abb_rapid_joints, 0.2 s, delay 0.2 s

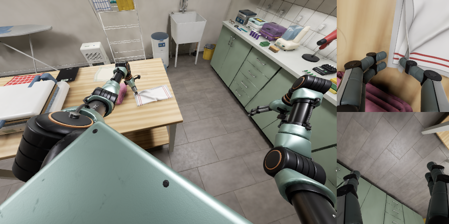R joints 54 0 57 0 -111 -90, 656 -236 162, 0 0 -100, 0 100 0, 126, tips 0 -75 146, 12 74 147, -12 74 147. L joints 37 41 41 36 -80 29, 539 618 28, 14 -1 -99, -51 -86 -6, 25, tips 0 22 146, 12 -20 146, -12 -20 147. Torso joints 810. Camera 116 40 681, 49 30 -82, 53 -85 0
T_ROB_R: MoveAbsJ [54.0,0.0,56.6,-0.1,-110.5,-90.0], vmax, fine, tool0;
T_ROB_R: g_MoveTo 126.1;
T_ROB_R: Set_thumb [0.0,-74.9,145.6];
T_ROB_R: Set_index [11.5,73.6,146.7];
T_ROB_R: Set_middle [-11.5,73.6,146.7];
T_ROB_L: MoveAbsJ [37.1,41.3,40.9,36.4,-79.8,28.8], vmax, fine, tool0;
T_ROB_L: g_MoveTo 24.8;
T_ROB_L: Set_thumb [0.0,21.6,145.7];
T_ROB_L: Set_index [11.5,-20.2,146.4];
T_ROB_L: Set_middle [-11.5,-20.4,146.7];
Set_torso [810.4];

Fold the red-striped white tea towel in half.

T_ROB_R: MoveAbsJ [53.9,0.0,56.8,-0.1,-110.7,-90.0], vmax, fine, tool0;
T_ROB_L: MoveAbsJ [35.5,44.6,44.9,42.0,-79.3,27.5], vmax, fine, tool0;
T_ROB_L: g_MoveTo 25.2;
T_ROB_L: Set_thumb [0.0,21.7,145.8];
T_ROB_L: Set_index [11.5,-20.4,146.5];
T_ROB_L: Set_middle [-11.5,-20.5,146.7];
